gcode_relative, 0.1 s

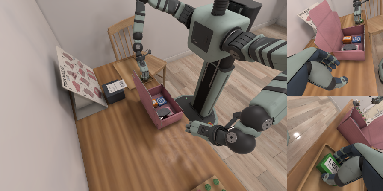R 411 -150 822, 0 0 -100, 13 99 0, 35, tips 13 15 105, 17 62 105, 3 62 105, -11 61 102. L 431 391 972, -33 -27 -91, -63 78 0, 31, tips 13 -18 104, 18 -60 105, 3 -61 105, -10 -62 102. Base. Camera 724 565 1528, -24 -60 -76, -90 43 -6

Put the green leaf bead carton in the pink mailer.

T1 G91 G1 X2.4 Y8.1 Z15.6 A0.0 B0.0 C0.3 S19.9
T2 G91 G1 X0.0 Y0.0 Z0.0 A0.0 B0.0 C0.0 S31.0
M100 (base) -0.2 0.0 0.0
